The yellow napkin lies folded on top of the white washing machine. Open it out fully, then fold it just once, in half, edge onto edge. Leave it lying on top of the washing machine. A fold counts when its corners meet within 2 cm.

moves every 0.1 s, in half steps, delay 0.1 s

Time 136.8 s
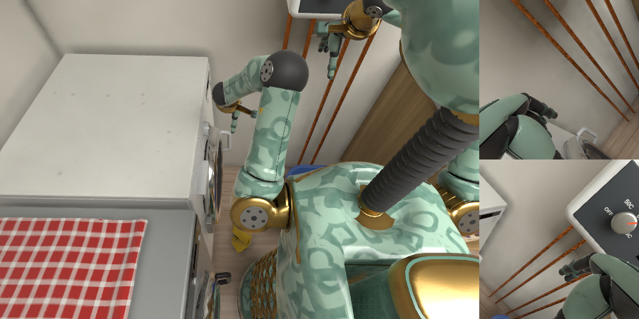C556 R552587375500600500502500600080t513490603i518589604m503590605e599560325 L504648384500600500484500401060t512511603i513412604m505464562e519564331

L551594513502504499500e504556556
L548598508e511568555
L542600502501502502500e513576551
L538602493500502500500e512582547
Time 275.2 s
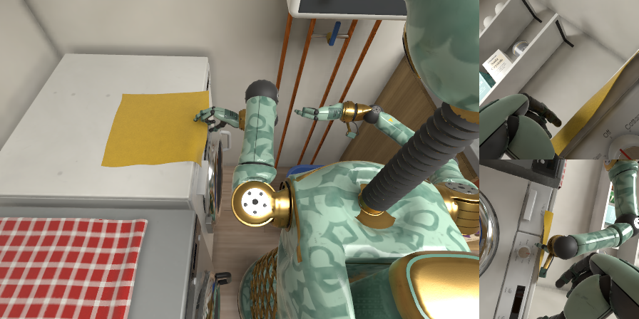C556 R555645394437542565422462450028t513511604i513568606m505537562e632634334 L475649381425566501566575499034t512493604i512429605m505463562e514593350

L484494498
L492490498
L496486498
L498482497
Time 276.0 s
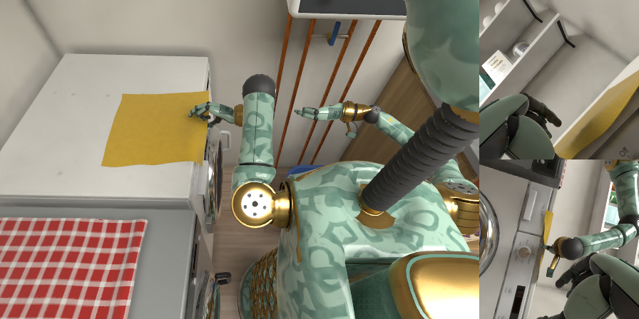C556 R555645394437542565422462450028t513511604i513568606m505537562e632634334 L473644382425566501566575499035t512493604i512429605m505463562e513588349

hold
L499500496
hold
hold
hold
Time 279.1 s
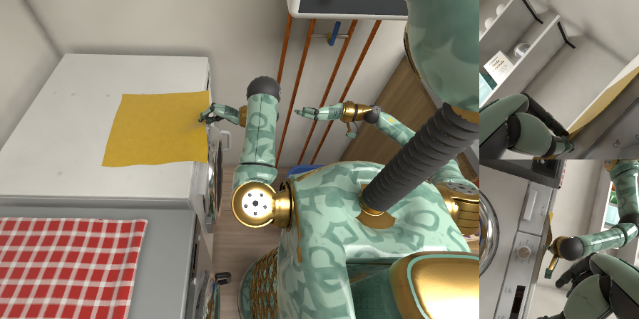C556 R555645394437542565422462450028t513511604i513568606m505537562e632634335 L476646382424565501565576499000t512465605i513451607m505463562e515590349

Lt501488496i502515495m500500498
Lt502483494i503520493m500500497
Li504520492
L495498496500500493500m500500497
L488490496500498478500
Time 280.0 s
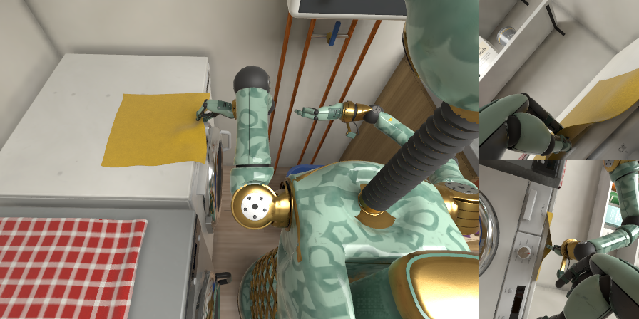C556 R555645394437542565422462450028t513511604i513568606m505537562e632634334 L474642381442582500582558500000t510463605i513453606m505463556e504578344

L483486496499498465500m500500498
L483488496500500467500m500499498
L482488498502500466500
L482486498502500466500
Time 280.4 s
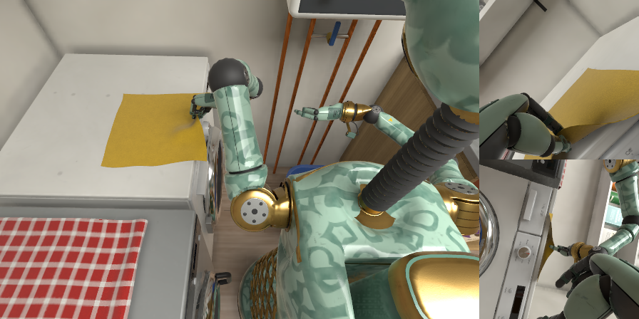C556 R555645394437542565422462450028t513511604i513568606m505537562e632634335 L471640381466594500594534501000t510464605i513454606m505462553e493572337

L483486496500500464500
L481488496500498464500
L479488497502498466500e448510474
L478488495503498467500
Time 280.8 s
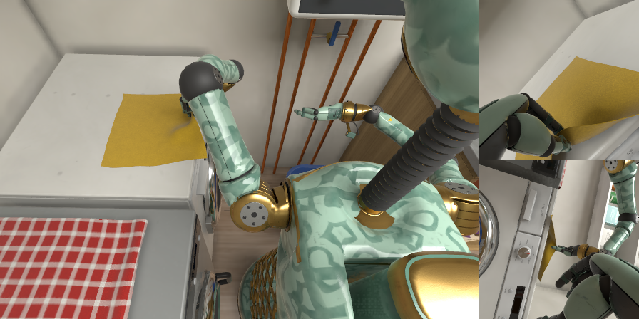C556 R555645394437542565422462450028t513511604i513568606m505537562e632634335 L467637381493600500600507502000t509464605i513454606m505462553e481571330

L472486494501498468500
L465482494499498472500
L460478493500498478500
L456478495501498487500
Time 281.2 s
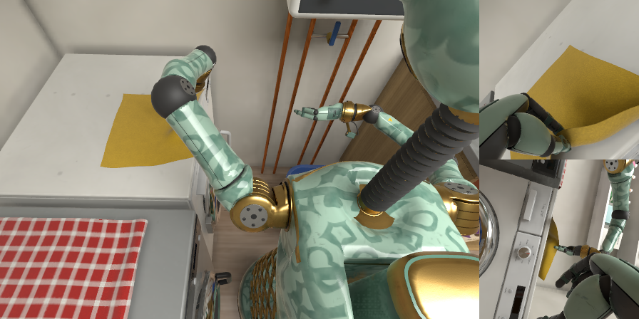C556 R555645394437542565422462450028t513511604i513568606m505537562e632634335 L461634381516599500599484503000t509464605i513454606m505462553e473574325

L456478495
L458476494499498510500
L457476492499496517500
L458478494499498520500
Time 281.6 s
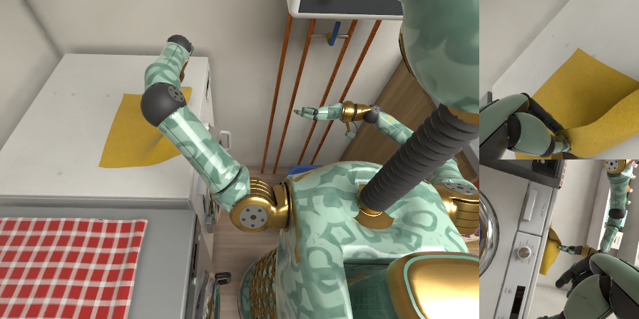C556 R555645394437542565422462450028t513511604i513568606m505537562e632634335 L451629380516599501599484505000t509464605i513454606m505462553e472574324

L455484493499498520500
L452488493500498519500e495510508
L451492494501500516500
L451496494500500514500
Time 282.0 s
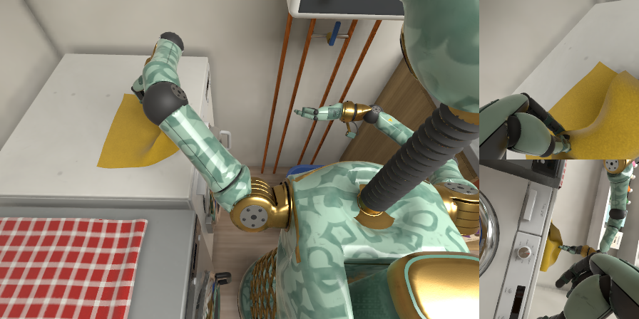C556 R555645394437542565422462450028t513511604i513568606m505537562e632634334 L440626379503600500600497506000t509464605i513454606m505462553e471575324

L452500493500500514500
L455504493500500512500
L455510493499500510500
L458516494
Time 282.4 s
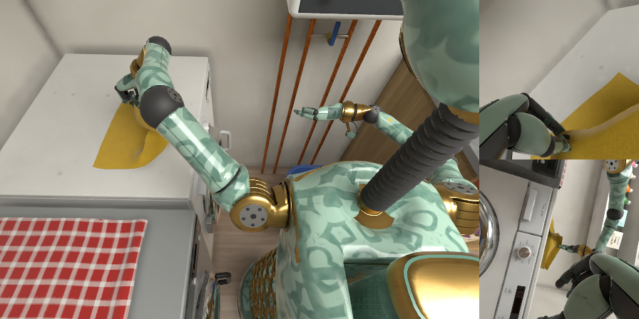C556 R555645394437542565422462450028t513511604i513568606m505537562e632634334 L429626379494600500600506506000t509464605i514455606m505462553e470578325

L462522493
L465524494
L468526495
L472526494502500499500
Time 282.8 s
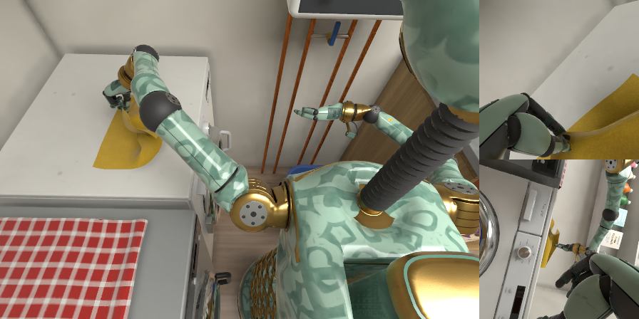C556 R555645394437542565422462450028t513511604i513568606m505537562e632634334 L419631378493600499600507506000t509464605i514455606m505462553e468583327

L477526494
L480526494501500497500
L482526495
L484526494501500497500
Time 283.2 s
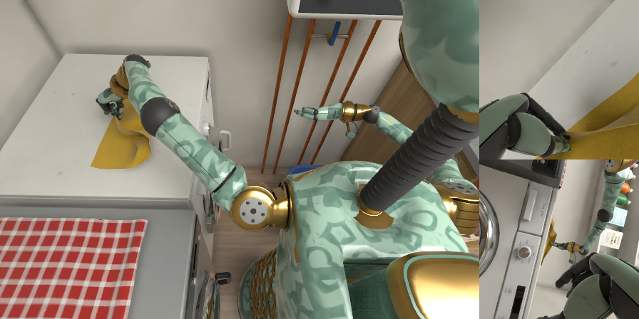C556 R555645394437542565422462450028t513511604i513568606m505537562e632634334 L414637378495600500600505506000t509464605i514455606m505462553e467589329

L490522495
L497510495
hold
hold
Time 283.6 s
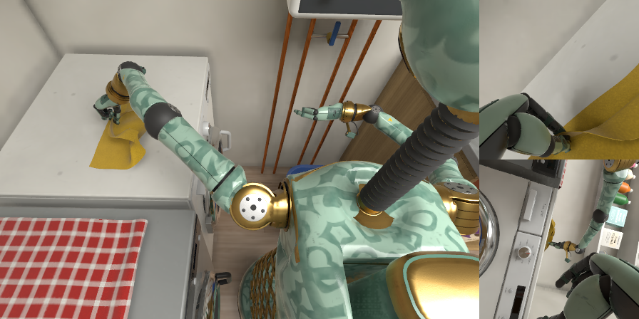C556 R555645394437542565422462450028t513511604i513568606m505537562e632634334 L411641378496600500600504506000t509463605i514455606m505462553e466592330

hold
hold
hold
L500500493513500494500
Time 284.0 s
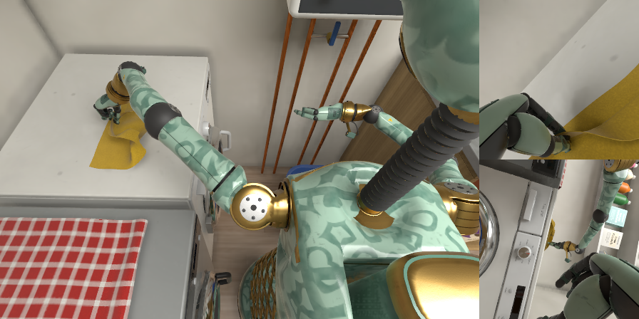C556 R555645394437542565422462450028t513511604i513568606m505537562e632634334 L411641378496600500600504506000t509463605i514455606m505462553e467591330

L496502491524500489500
L495502489527502487500
L496504491528500489500
L495504492528500489500
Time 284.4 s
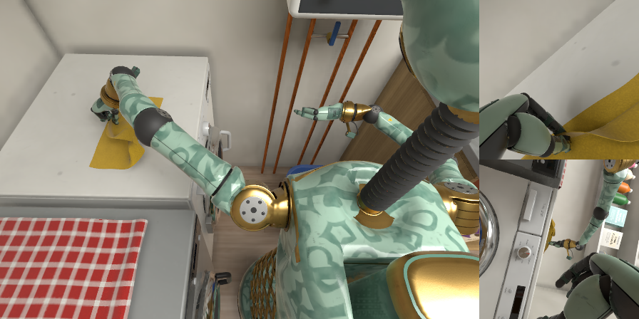C556 R555645394437542565422462450028t513511604i513568606m505537562e632634334 L410642377504599516600495505000t509463605i514455606m505462553e461590322

L496504493529500486500e476518463
L496506493527500487500
L496506493527500490500
L497506495517500494500
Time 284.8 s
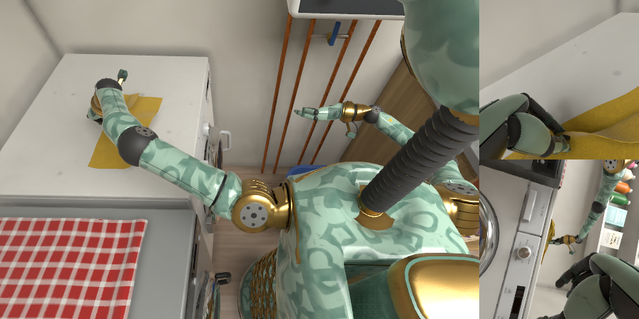C556 R555645394437542565422462450028t513511604i513568606m505537562e632634335 L409642377513592537599485503000t509463605i514455606m505462553e456593313

hold
hold
hold
hold
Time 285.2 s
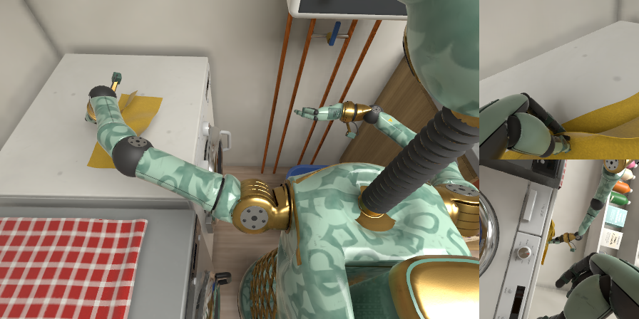C556 R555645394437542565422462450028t513511604i513568606m505537562e632634335 L408642377515590542598483502000t509463605i514455606m505462553e456594312

Lt505489496i502512495m500500501
Lt504505500i500497500m500502503
Lt504520500i499482500m500500505
Lt504524500i499477500m500501507
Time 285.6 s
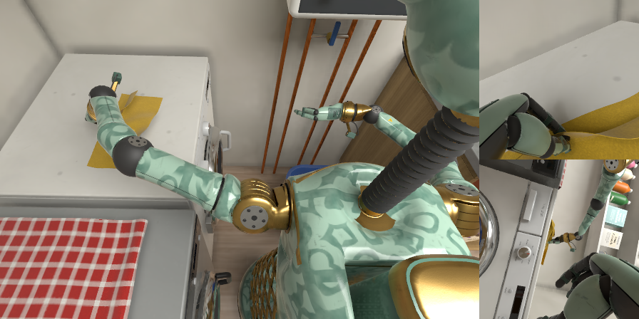C556 R555645394437542565422462450028t513511604i513568606m505537562e632634335 L408643377515590542598483502000t510467605i514454606m505463555e456594312

Lt501520499
Lm500500504
Lt500504500
L506498494
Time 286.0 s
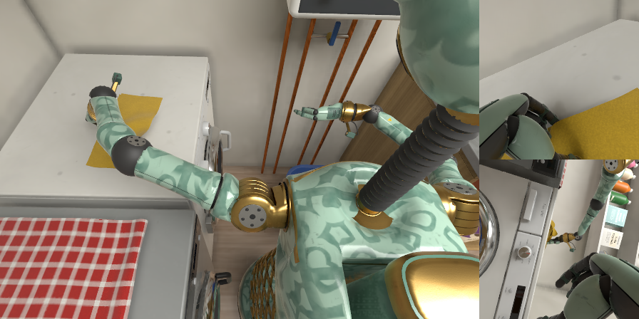C556 R555645394437542565422462450028t513511604i513568606m505537562e632634334 L408643378515590541598483502028t512488604i513433606m505463562e456594312

hold
hold
hold
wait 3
L503484493499502503500
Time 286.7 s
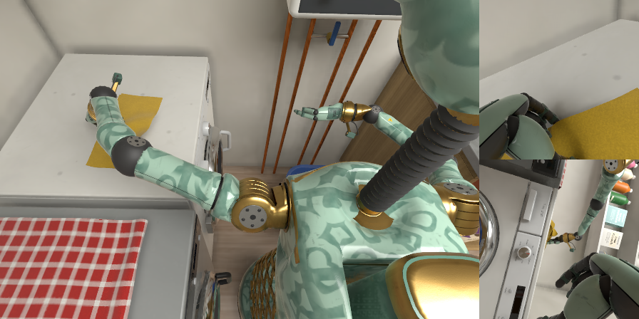C556 R555645394437542565422462450028t513511604i513568606m505537562e632634334 L408643377515590541598483502029t512489605i513432606m505463562e456594312

L498464489499504510500
L499454484502504513500
L505454478502504513500
L511464474496512512500e487520465
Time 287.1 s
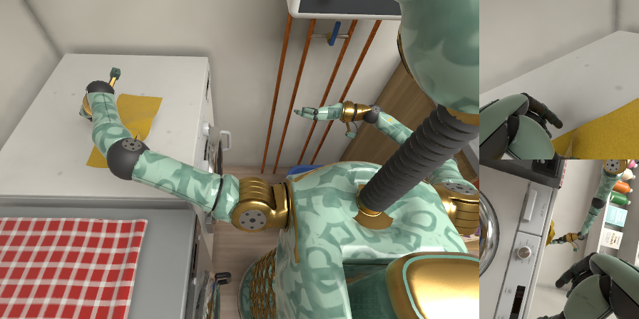C556 R555645394437542565422462450028t513511604i513568606m505537562e632634334 L407634375508591541600491499029t512489605i513432606m505463562e455592307

L520476475493522512500e480566465
L524480470490526511500
L524482460490528511500
L527486454490530511500
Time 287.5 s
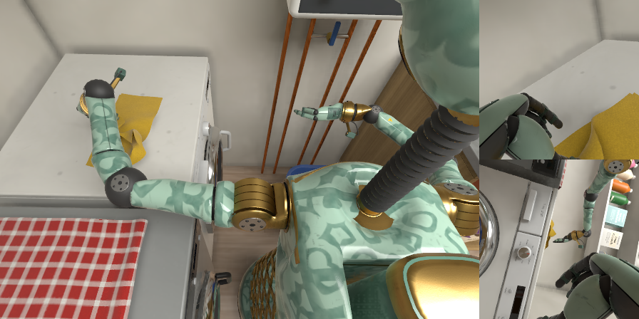C556 R555645394437542565422462450028t513511604i513568606m505537562e632634335 L411629369508594534598499481029t512489605i513432606m505463562e452608300

L532488453489532512500
L533488455489532512500e503534479
L532488458489532512500e504524476
L532490458488532510500e503516479
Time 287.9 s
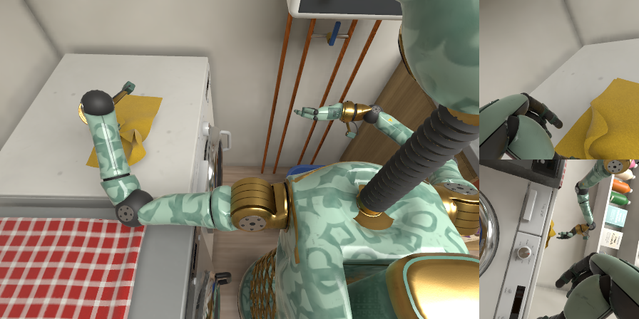C556 R555645394437542565422462450028t513511604i513568606m505537562e632634334 L417627360506596526591506459029t512489605i513432606m505463562e452619296

L532490460488532510500e502512482
L532488460488532510500e502506477
L533488459489532512500e501504480
L532488458489532512500e503506479
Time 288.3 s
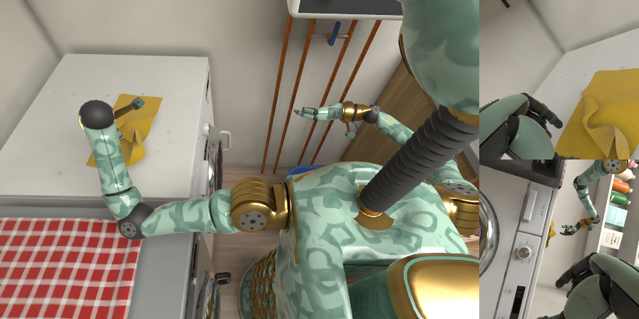C556 R555645394437542565422462450028t513511604i513568606m505537562e632634335 L423624351502598518579510439029t512489605i513432606m505463562e453622291

L533488459488534510500e503504479
L533488459488534510500e501496480
L533488459488532510500e502500482
L527490468489526509500e502496484
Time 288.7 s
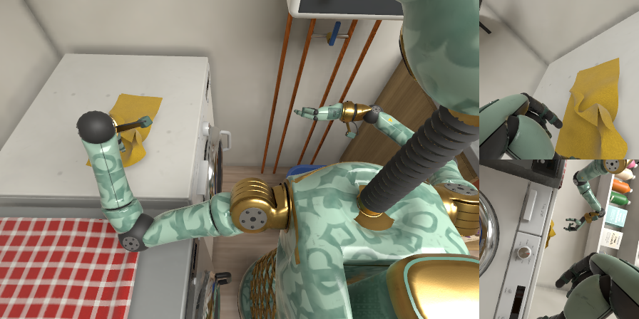C556 R555645394437542565422462450028t513511604i513568606m505537562e632634335 L429622342496599510562510422029t512489605i513432606m505463562e454623286

L516494485493516504500
hold
hold
L503500498
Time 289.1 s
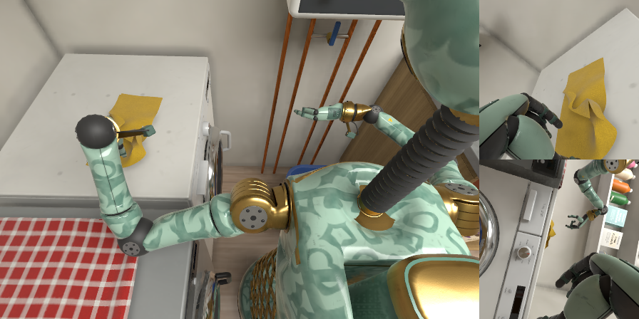C556 R555645394437542565422462450028t513511604i513568606m505537562e632634335 L431621340495600507556509418029t512489605i513432606m505463562e454623285

hold
L504504499505498504500t500494500i500505500
L509514503518496512500e514528474
L515522505524494518500i500505500e524542456
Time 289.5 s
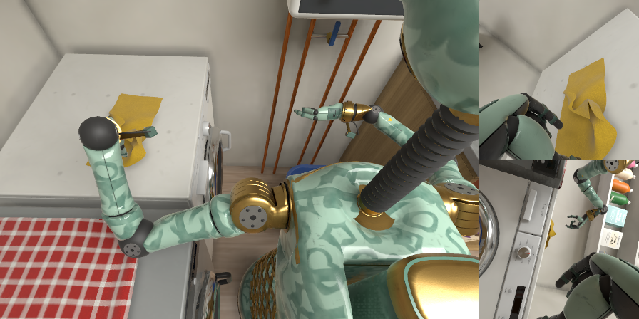C556 R555645394437542565422462450028t513511604i513568606m505537562e632634335 L432623341490599513557516419024t512485605i513436606m505463562e456626282

L517526504527494520500t500495499i500505499
L518526505527494520500t500499500i500502500
L518526505527494520500
L516526506527494520500
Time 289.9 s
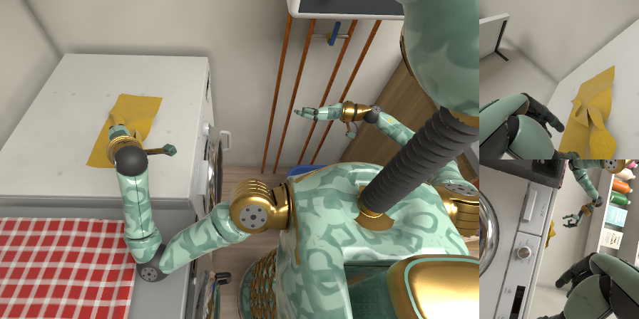C556 R555645394437542565422462450028t513511604i513568606m505537562e632634335 L434627343476593529556537426019t512483604i513439605m505463562e462635275

L502500499500500500500
hold
R501498497 L501500497
hold
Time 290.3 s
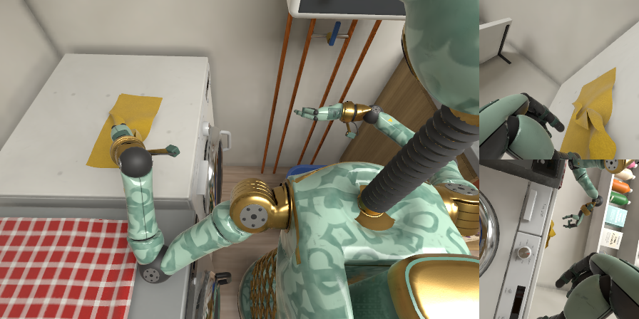C556 R555645394437542565422462450028t513511604i513568606m505537562e632634335 L434627343476593529556538426020t512483605i513438606m505463562e462635275

hold
L501500497500500500500
Le498488489
Le498480482
Le497482485
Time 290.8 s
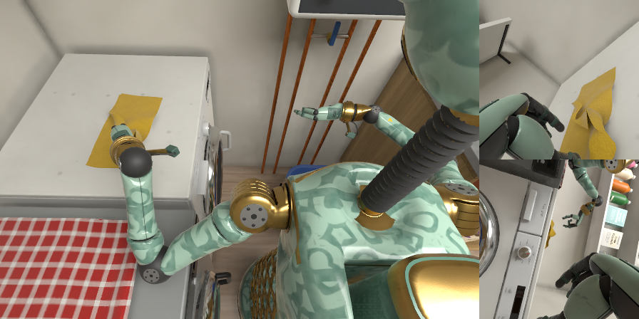C556 R555645394437542565422462450028t513511604i513568606m505537562e632634335 L434627343476593528556537426020t512483605i513438606m505463562e462633273

R503498498 L503498498
hold
hold
hold
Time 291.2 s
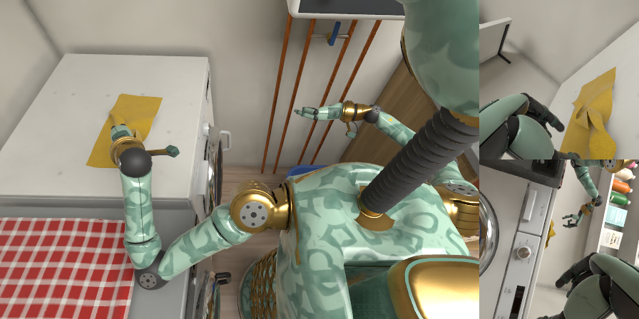C556 R555645394437542565422462450028t513511604i513568606m505537562e632634335 L434627343476593528556537426020t512483605i513438606m505463562e462632272

hold
R502498496
R502492496e498492501 Le503496498
R501486497e497484502 Le507492493
R502480499e497480502 L501502497e511488491
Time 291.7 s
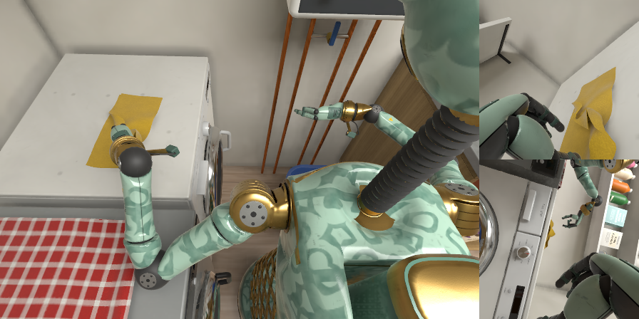C556 R555644394437542565422462450028t513511604i513568606m505537562e632632335 L434627343476593529556537426020t512483605i513438606m505463562e463631271

R502474499e497476502 L501502497e511486491
R501470497e497470502 Le513484491
R502466496e497466502 Le515482490
R503464498e497464502 Le517480489
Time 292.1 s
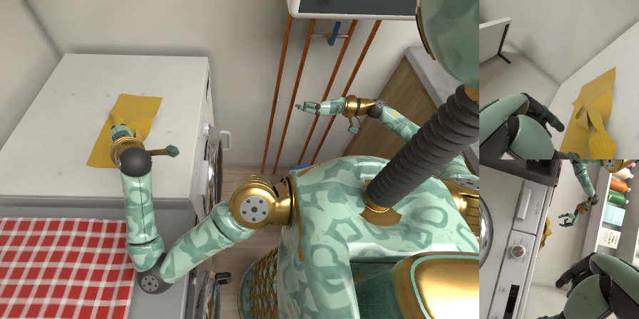C556 R555638394437542565422462450028t513511604i513568606m505537562e632626335 L434627343476593529556537426020t512483605i513438606m505463562e466628269

R502462499e497462502 Le518478491
R501458497e497460502 Le518476491
R501458497e497460502 Le518476491
R503458498e497460502 Le516474492
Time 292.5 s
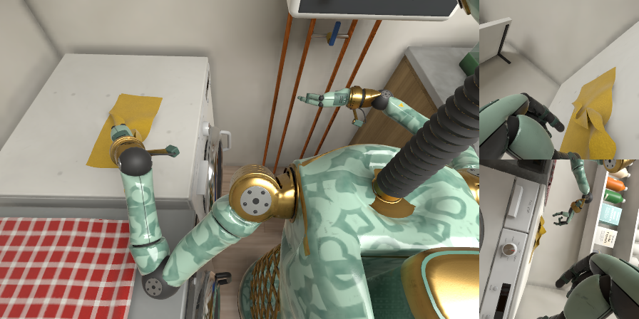C556 R555629394437542565422462450028t513511604i513568606m505537562e632617335 L434627343476593529556538426020t512483605i513438606m505463562e470623267

R503458498e497460502 Le513462487
R502458499e497458502 Le507446478
R501462497e497460502 Le502438477
R502466496e496464501 Le501442483
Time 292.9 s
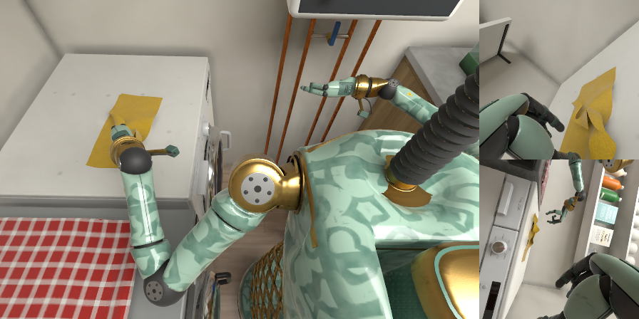C556 R555620394437542565422462450028t513511604i513568606m505537562e632608335 L434627343475593528556537426020t512483605i513438606m505463562e473612262

R502468496e496468501 Le501452490
R502472499e497472502 L503498498e498462494
R502478499e497478502 Le498472497
R501484497e498484501
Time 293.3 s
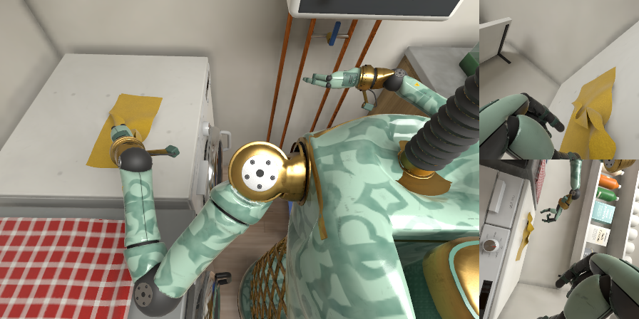C556 R555613394437542565422462450028t513511604i513568606m505537562e632602335 L434627343476593528556537426020t512483605i513439606m505463562e473604260

R502490496e498488501
R503494498
hold
hold
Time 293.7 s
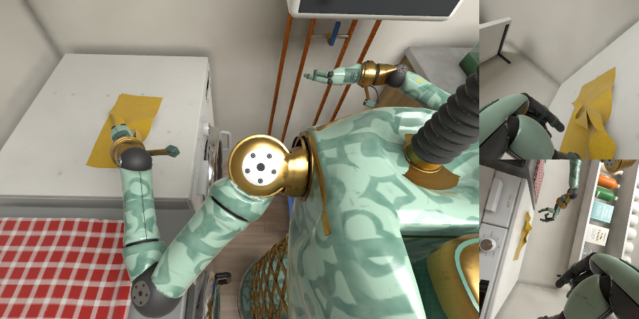C556 R555612394437542565422462450028t513511604i513568606m505537562e632600335 L434627343476593529556537426020t512483605i513439606m505463562e473603260

hold
L498506504509508503500t500502500i500498500e495484492
L497514509517514508500e496478486
L497518509521516510500e499486491
